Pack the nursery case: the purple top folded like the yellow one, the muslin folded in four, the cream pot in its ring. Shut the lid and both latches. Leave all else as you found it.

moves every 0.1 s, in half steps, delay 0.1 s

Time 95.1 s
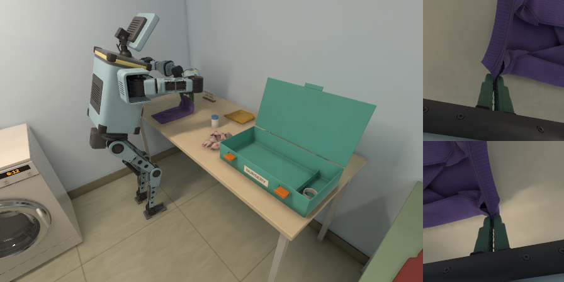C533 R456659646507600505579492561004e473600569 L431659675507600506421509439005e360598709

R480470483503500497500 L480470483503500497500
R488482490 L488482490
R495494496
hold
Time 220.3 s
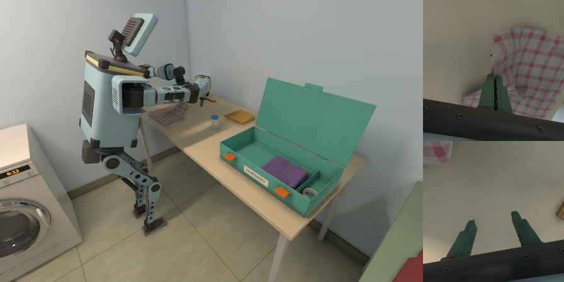C533 R477663646486593533501467594060e464608553 L437656644500600500421500439002e364606670

hold
hold
R501500498500500500500
hold
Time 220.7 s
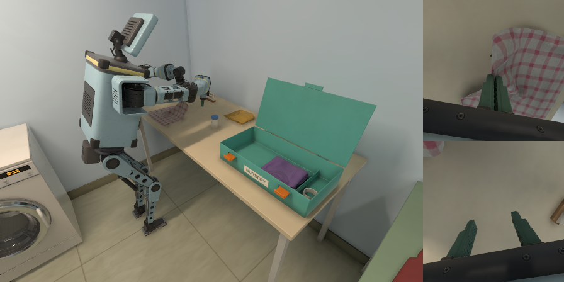C533 R477664647487593534499466594060e463608554 L437656644500600500421500439002e364606670

hold
hold
hold
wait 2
R491490490492502506500
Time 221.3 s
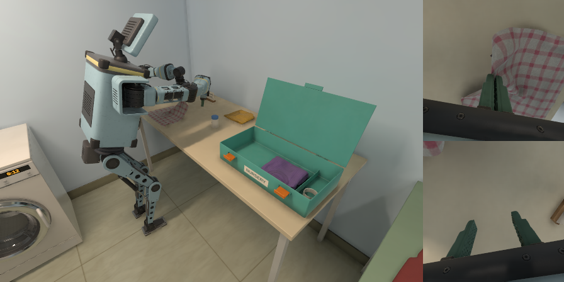C533 R477664646486593533499467594060e463608554 L437656644500600500421500439002e364606670

R479480478481502513500
R475474474477502515500
R474476475479502516500
R475478474479502516500
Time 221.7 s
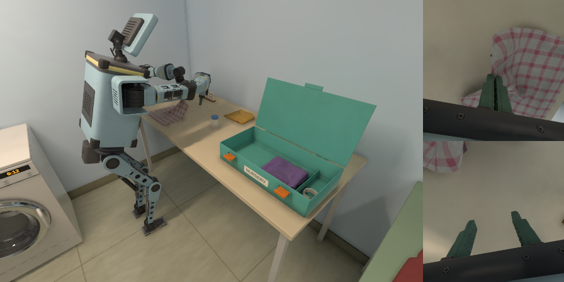C533 R471658641475595519504482598060e461605557 L437656644500600500421500439002e364606670

R476478475480502515500
R484484484487502510500
hold
hold
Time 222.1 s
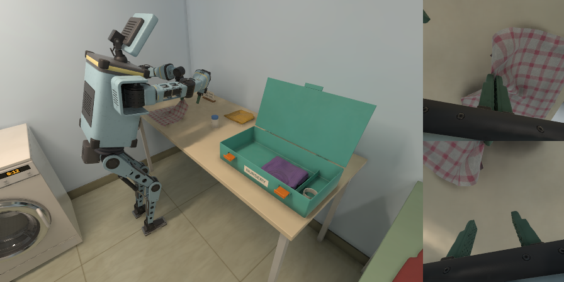C533 R469656638470595511506490599060e459603559 L437656644500600500421500439002e364606670

hold
R491500495502512507496
R479498491504526517500e545518452
R475496487506530521500
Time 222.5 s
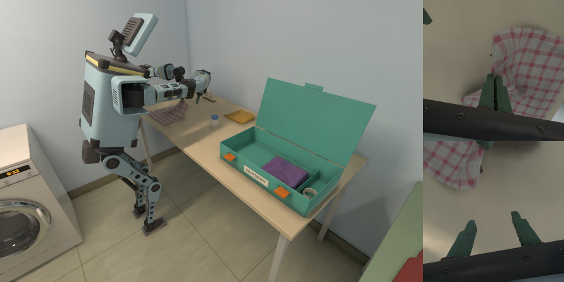C533 R466656637466593516516489598056e464605555 L437656644500600500421500439002e364607670

R475494487506530521500
R475494490506530521500
R475496490505530519500
R476494488505530519500 L500500500
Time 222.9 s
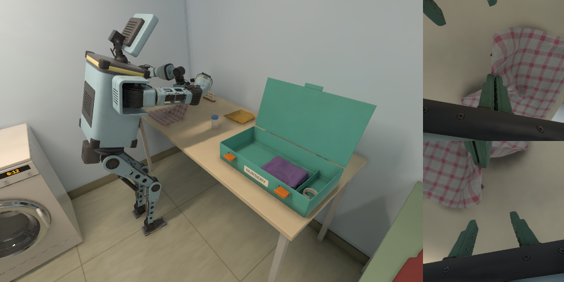C533 R460654635457585531542489590056e471611543 L437656644500600500421500439002e364607670

R478494489507530519500
R478496489507530519500
R476496488506530521500
R478494489506530521500
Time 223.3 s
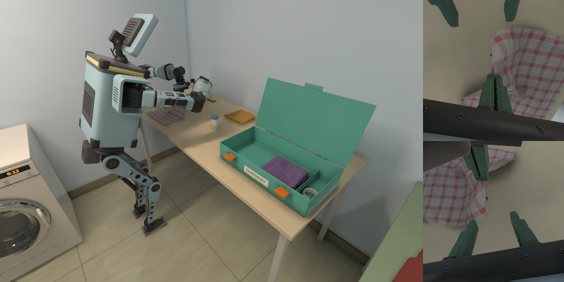C533 R456653632454578544561492579056e475617532 L437656644500600500421500439002e364607670

R478494489506528521500
R478494489506528521500e509518455
R478496492506528518500
R480508502504518511500
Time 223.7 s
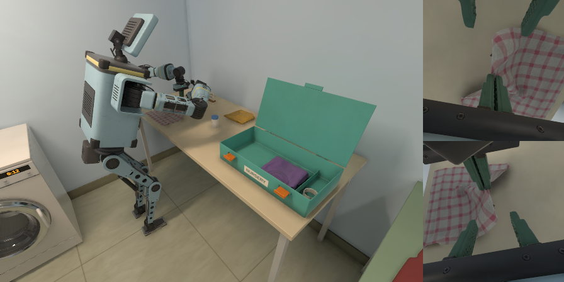C533 R451652630455568557578498563056e477622522 L437656644500600500421500439002e364606670

R480522515
R484524523
R485524521
R490514512
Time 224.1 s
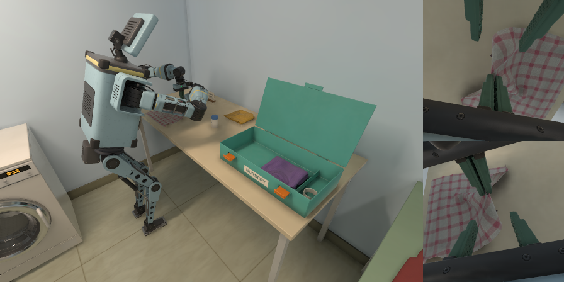C533 R447657634455567559579500561056e475625525 L437656644500600500421500439002e364607670

hold
hold
hold
hold
R490514512
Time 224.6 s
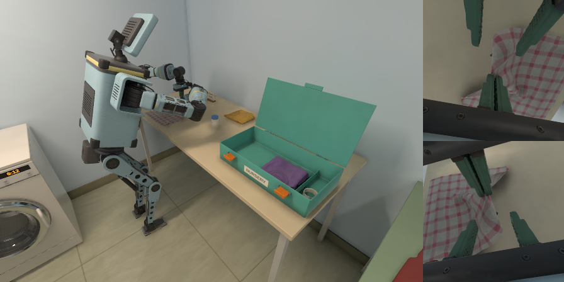C533 R447657635455567559579500561056e474625525 L437656644500600500421500439002e364606670

R484526523
R486520517
R495506506
hold
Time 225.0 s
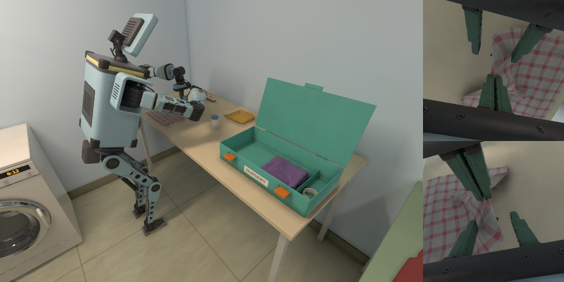C533 R444661638455567559579500561056e472627529 L437656644500600500421500439002e364607670

hold
hold
hold
R500500500499500502460
R500500500500500503460
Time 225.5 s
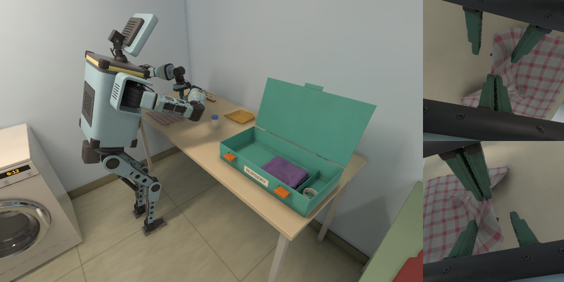C533 R444661638455567559579500561046e472627529 L437656644500600500421500439002e364606670

R500500500502500501460
R500500500501500498469
hold
hold
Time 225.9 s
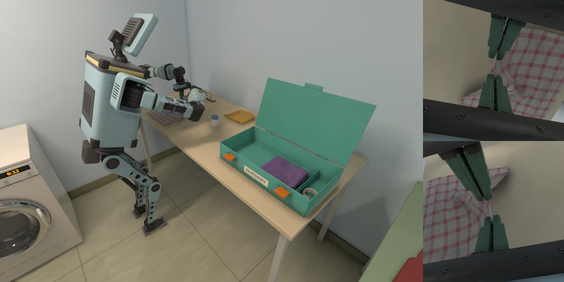C533 R444661638455567559579500561002e472627528 L437656644500600500421500439002e364606670

hold
hold
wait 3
L500500500500500500536
hold
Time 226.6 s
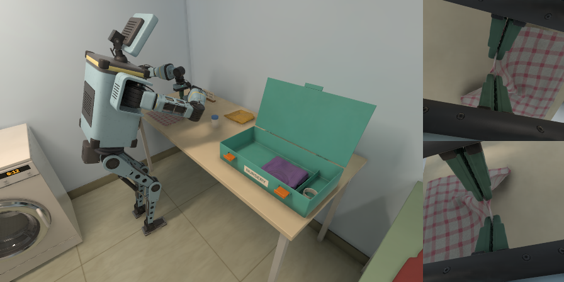C533 R444661638455567559579500561002e472627528 L437656644500600500421500439011e364606670

hold
hold
hold
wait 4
L494482511
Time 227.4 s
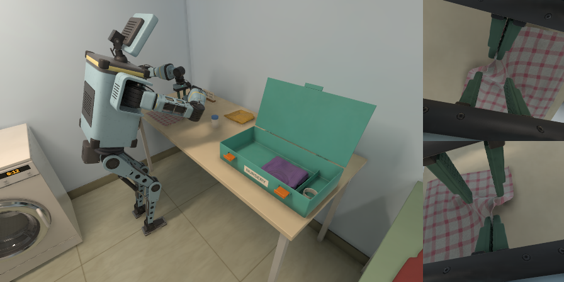C533 R444661638455567559579500561002e472627528 L437656644500600500421500439038e364607670

L487468525500502500500
R500500500 L473482551
L461506575
L458518588
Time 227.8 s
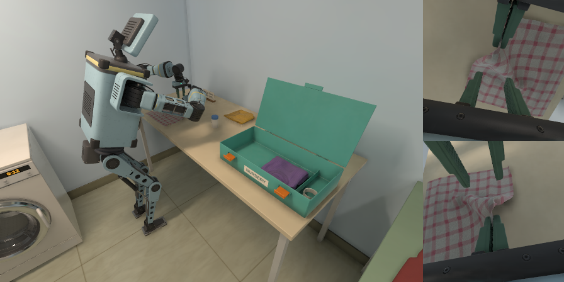C533 R444661638455567559579500561002e472627528 L433652652500600500420500439038e357605674

L459518590
L458518588e446496518
L457518586e450494516
L457518586
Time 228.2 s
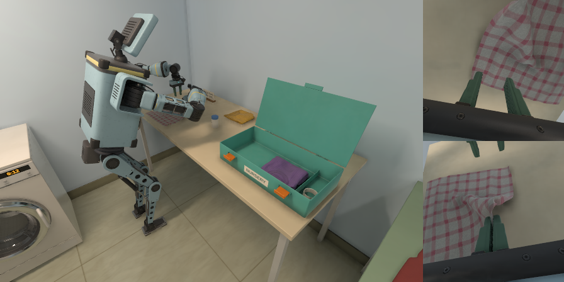C533 R444661638455567559579500561002e472627528 L422657674500600500420500439038e345605678

L459518580
L476510550
hold
hold
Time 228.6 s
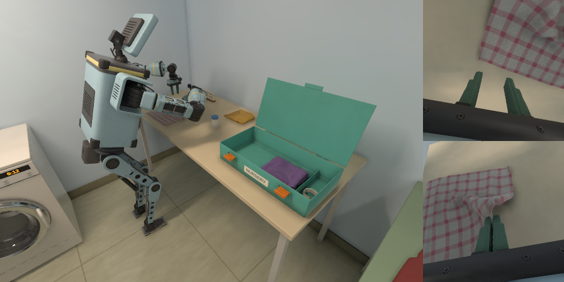C533 R444661638455567559579500561002e472627528 L416659686500600500420500439038e340605679

L501498498
hold
hold
L510524503500498500500
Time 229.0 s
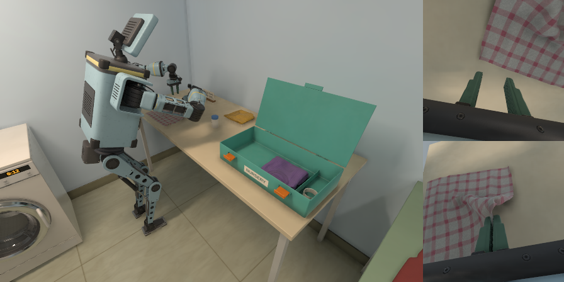C533 R444661638455567559579500561002e472627528 L417659686500600500421500439038e340605679

L520548504500496500500
L523560504500494500500
L523558506500494500500
L522556505500494500500
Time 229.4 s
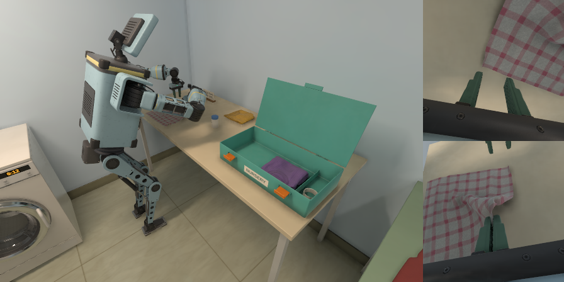C533 R444661638455567559579500561002e472627528 L421671687500600500423500436038e345610676

L520556504
L513558503501498498500
L504556501e509518492
L500534500
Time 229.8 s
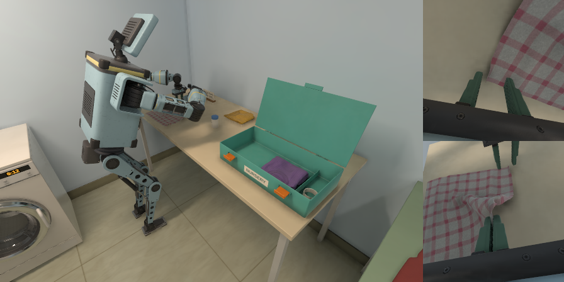C533 R444661638455567559579500561002e472627528 L424683687500600500424500435038e350615674

L499510502
hold
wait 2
L500502500
hold
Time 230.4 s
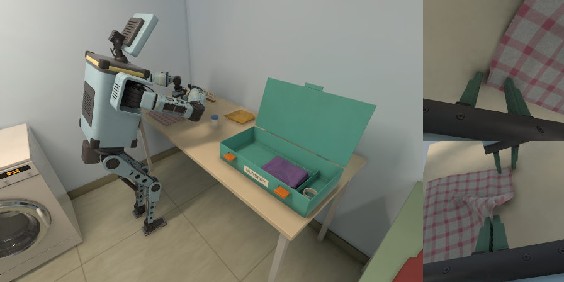C533 R444661638455567559579500561002e472627528 L424685687500600500424500435038e349616674

L500504500
L500504500
L500504500
hold
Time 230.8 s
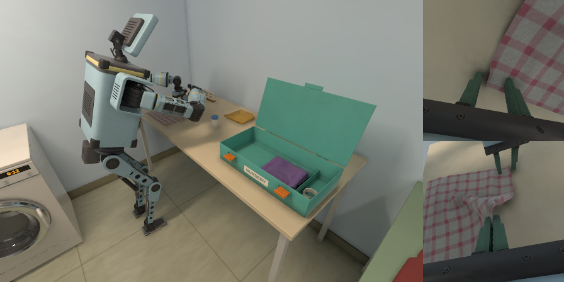C533 R444661638455567559579500561002e472627528 L424686687500600500424500435038e350616674

hold
hold
L500500500500500500462
hold
hold
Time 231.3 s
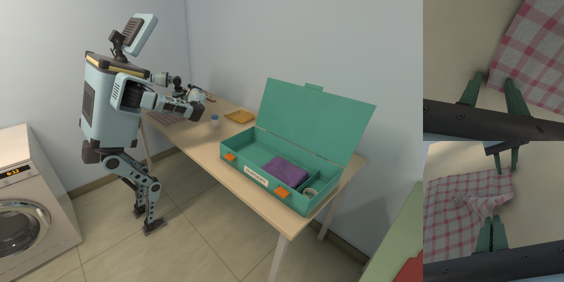C533 R444661638455567559579500561002e472627528 L424686687500600500424500435021e350616674

hold
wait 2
L500502500
L500504500
L500506500
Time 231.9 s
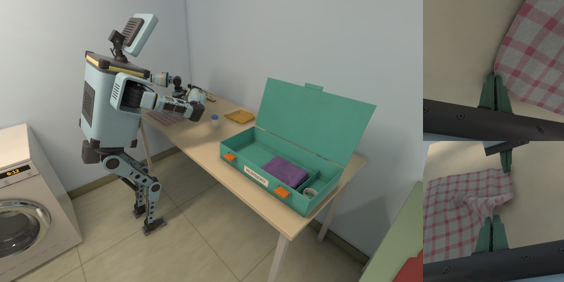C533 R444661638455567559579500561002e472627528 L424686687500600500424500435001e350616674

L500508500
hold
L500506500
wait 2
R519510505497500500500 L503492505499502502500
R539520509496500499500 L507476514499506502500
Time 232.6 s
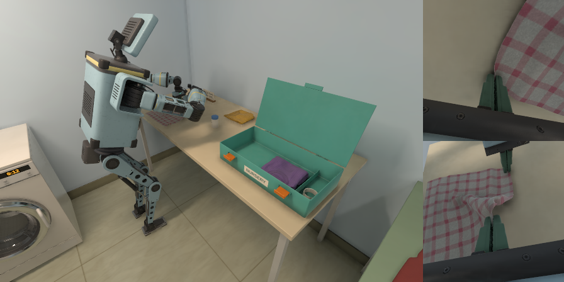C533 R446662638455567558579500561002e472627529 L424685688500600500424500435001e350616673

R546522510497500497500 L509466518500508500500
R544522510497500495500 L509468518500506500500
R538522511498502493500 L509480520503504497500
R534522513498506493500 L511490525505502494500
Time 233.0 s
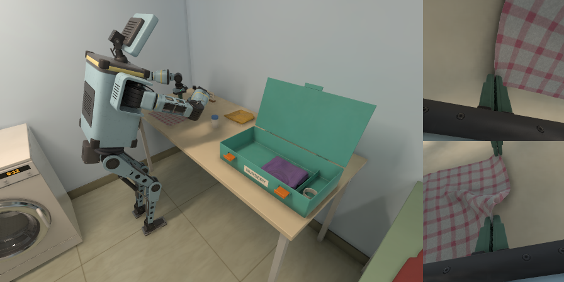C533 R455667641457570557579499561002e470627533 L426679692501600500421501439001e352613674

R535522511498508490500 L509498526505500494500
R535520511499506489500 L511498527505500494500
R532520511499506492500e498492512 L512496526506500492500
R533520514499508492500 L512496526508500491500
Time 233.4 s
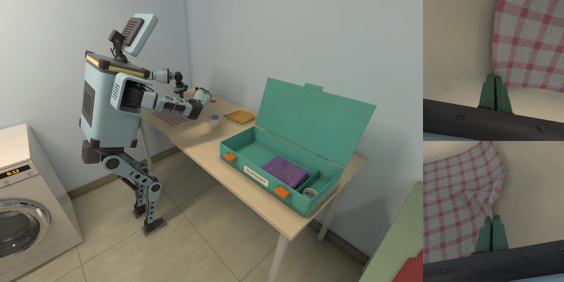C533 R463671643464573558582495557002e470626535 L429678698506600504421507439001e353613674

R533514517502508488500 L517500527508500491500
R532510521502508488500 L524502528506500489500
R532510524503510490500 L527500527509500489500
R529510524503510490500 L525500526509500489500
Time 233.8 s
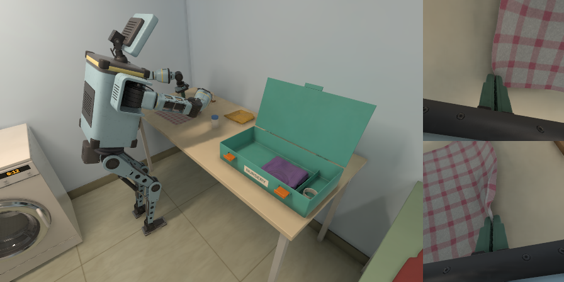C533 R470674648474575561585487552002e468625539 L433678704513599510422517440001e354613673

R518506515 L517500514
L506500505503500497500
hold
R500498500501500498500
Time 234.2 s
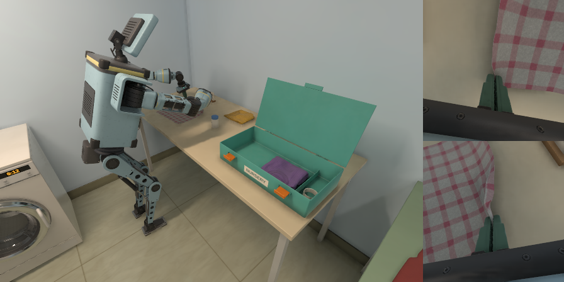C533 R472675650477575562586485549002e467625541 L436678706516598512423521440001e355613672

R500500500
hold
hold
hold
R495490496 L492482494
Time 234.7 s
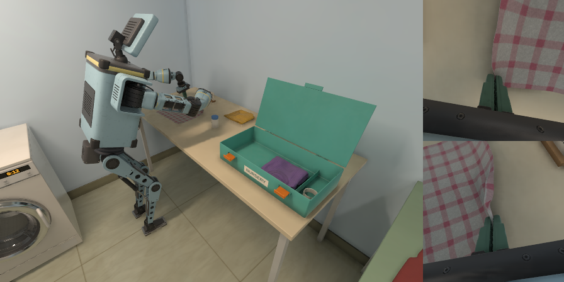C533 R472675650478575562585484549002e467625540 L436678706516598512423521440001e355613672

R491480490 L486464488
R489474488 L483456486
R488476490 L483458486e476476514
R488476490 L485456487
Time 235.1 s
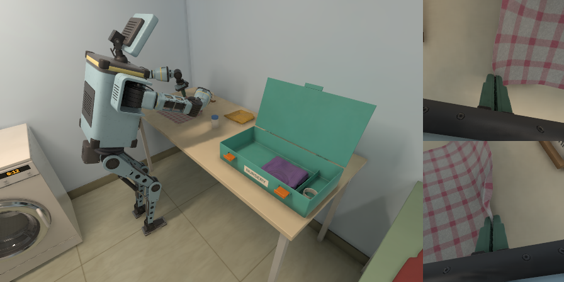C533 R470670648478575562586484549002e470624537 L433671703516598513423521440001e349610675

R488476490 L485458487
R486480486498502499500 L478464479500500500500
R480480483498504496500e518486478 L472466474503500497500
R478480482499504494500e518484478 L468468473
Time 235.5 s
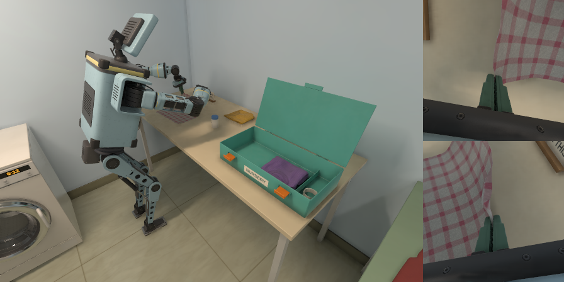C533 R467665644480576562586483548002e473621533 L428661699518597514423522440001e342606678

R480478483501502496500 L468468473503500497500
R480480483500502497500 L471466473503500497500
R480484483498502496500 L471470473503500497500
R480488481499502494500 L467478470501500496500
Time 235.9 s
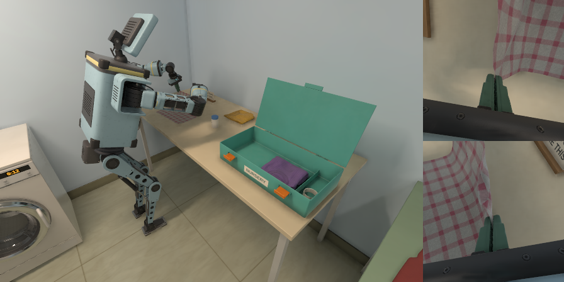C533 R462661641484576563586480546002e475619529 L421654693520597516424526441001e333604680

R475492480501502496500 L463488466501500496500
R475496480501502496500 L461492465503500497500
R475496480499502494500 L463492466503500497500
R475496480498504496500 L463492466503500497500
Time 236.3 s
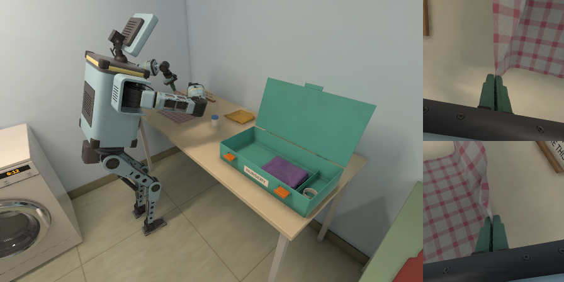C533 R457659637488577563586477545002e477619525 L413652686523596518424529441001e323603680

R477498478498504496500 L463492466503500497500
R475504477501502496500 L463502466499500494500e456490497
R472508477502502494500 L463514466498500493500
R471510479501504496500 L461520465498500490500
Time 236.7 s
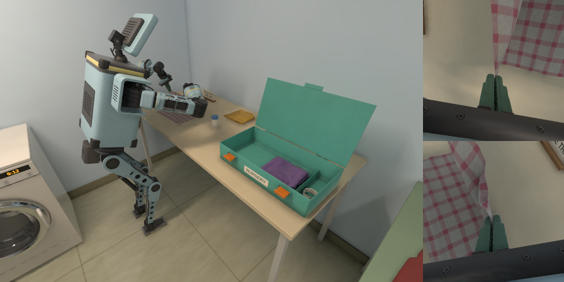C533 R451660631492577564586473543002e477620522 L404652678527595518426533441001e313602680

R474512478501504496500 L461522465498500490500
R474512478502504494500 L462518468498500490500
R472512477e501510490 L463520469496500492500
R475516480503502497500e501510490 L466526472496500492500
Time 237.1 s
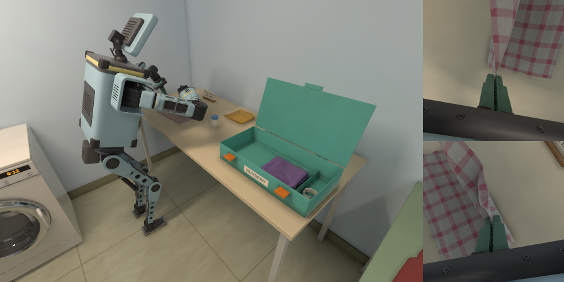C533 R446662627497576565587470540002e477623520 L397656671533593517428536441001e302602677

R478518482503502497500 L471532473498500493500
R480520483503502497500 L472532474499500494500
R480522483503504497500 L471534476499500494500
R480522483503504497500 L472534477499500494500
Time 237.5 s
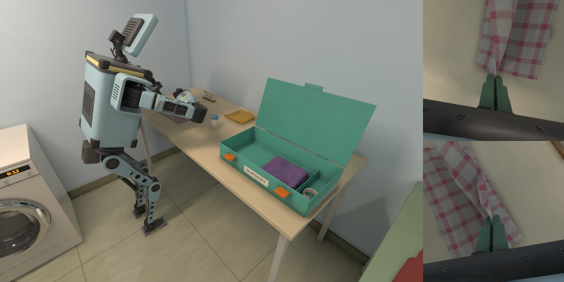C533 R441666623499575566587468538002e476627518 L390662665538591516430539440001e294602675

R482520485 L474532478499500494500
R488510490501500498500 L483520486
R495504496 L494506495
hold
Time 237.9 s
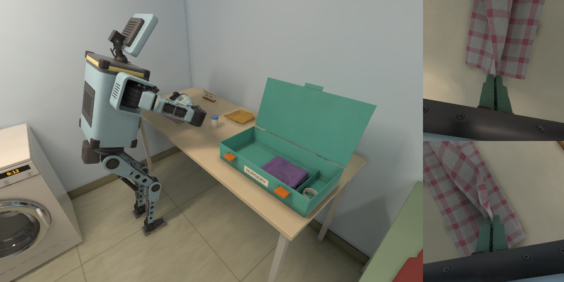C533 R438669620501574567587466536002e475630516 L385668661541590515431541440001e290602673

hold
hold
hold
R498508496501502496500 L498512493499498494500
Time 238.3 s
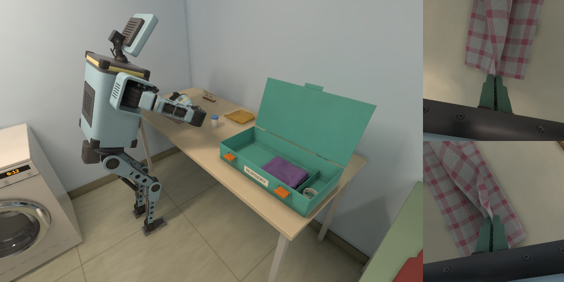C533 R438670620501574567587466536002e475630516 L385668661540590515431541440001e290602673

R495518491502504494500 L493522486501498490500
R493520486502506494500 L490526484502498488500
R495518488502506494500 L490526484501498490500
R496520489504506493500 L490528484499500489500
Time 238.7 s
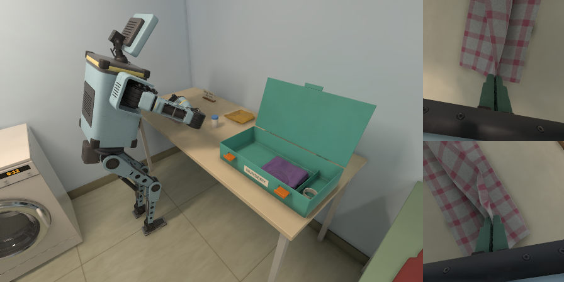C533 R437673618507573568586461533002e473634515 L384673658547587516436546439001e288603672

R495522488504504493500 L492528485499500489500
R493522489502504494500 L493528486499498492500
R493522489 L493530486501498493500
R496524489501502496500 L493530489499498494500
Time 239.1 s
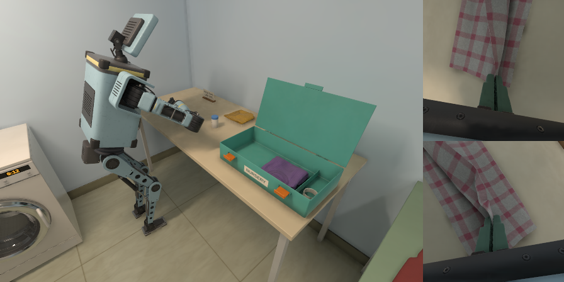C533 R435678615512572569585457530002e471638513 L382679655553583516439550438001e286604671

R496524489501502496500 L493528489499500494500
R498514493500502497500 L496518492
hold
hold
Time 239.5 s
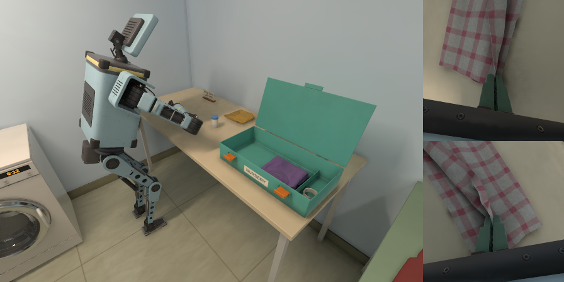C533 R435682614514571569585455529002e469640512 L381683653555582516441552438001e286606670

hold
hold
R497500495 L499498502500498500500
R495500488
hold
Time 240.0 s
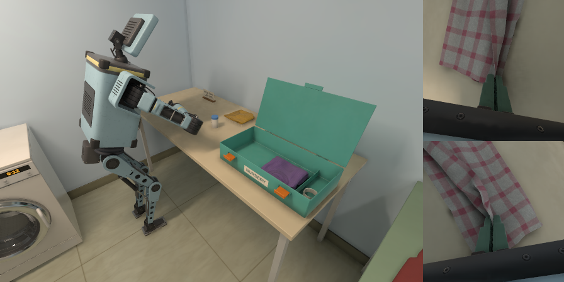C533 R434681613514571569585455529002e469640511 L381683654555582517441552438001e286606670

R498500496
hold
hold
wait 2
R500496497502498501518 L497496497500500500516
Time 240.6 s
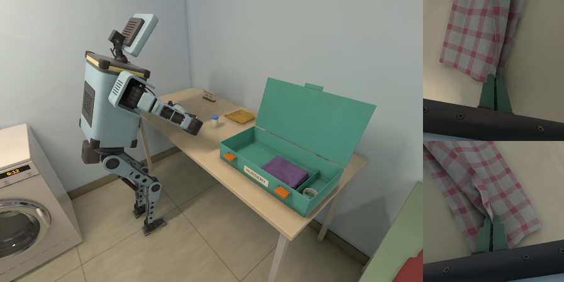C533 R434681612514571569585455529002e469641511 L381683654555582517441552438001e286606670

R501492496 L493492496500502500500
R501492496
hold
hold
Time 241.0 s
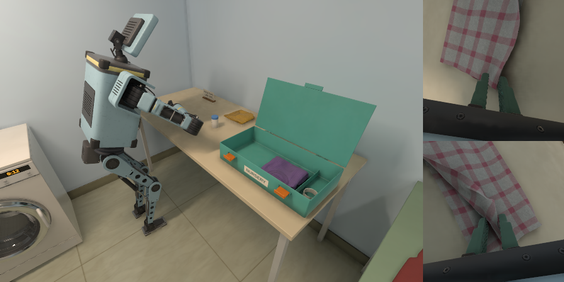C533 R434680611513571569585456529020e470640509 L380682653555582516441552438017e285604670

hold
hold
R497500485496498499500 L493496496497500503500
R496500468493498499500e510486488 L488494493
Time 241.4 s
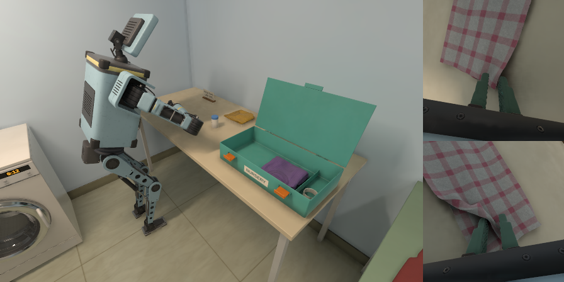C533 R434680609513572568584456531020e470640509 L379681653554583515440550438017e284604670

R494498461493498499500 L485492493497500503500
R494498461490498499500 L485492493496502505500
R492496462484496500500 L488484495497502510500
R494490464479492501500 L491476498496502517500
